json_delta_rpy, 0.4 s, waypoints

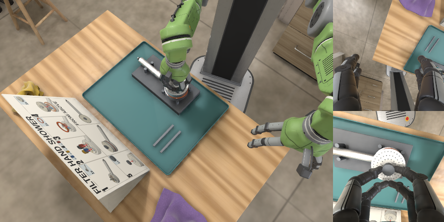R 466 -156 108, 0 0 -100, 14 99 0, 21, tips 18 -19 147, 18 19 147, -18 5 143, -18 -6 143. L 632 189 294, 0 0 -100, 0 -100 0, 126, tips 18 74 147, 18 -74 147, -18 -74 147, -18 74 147. Base. Camera 869 -20 887, -35 -15 -92, -37 93 -1

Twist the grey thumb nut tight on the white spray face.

{"right": {"position": {"x": -8.5, "y": -13.5, "z": -0.7}, "rotation": {"roll": -0.2, "pitch": -0.1, "yaw": -52.6}, "grip": 0.05, "thumb": {"thumb_x": -0.4, "thumb_y": 15.0, "thumb_z": -6.0}, "index": {"index_x": 1.0, "index_y": -21.0, "index_z": -8.0}, "middle": {"middle_x": 0.0, "middle_y": -6.0, "middle_z": -3.0}, "ring": {"ring_x": 0.0, "ring_y": 6.5, "ring_z": -3.0}}, "left": {"position": {"x": 0.1, "y": -0.6, "z": -0.2}}, "base": {"forward": 0.0, "left": -0.3, "turn_left": 0.0}}
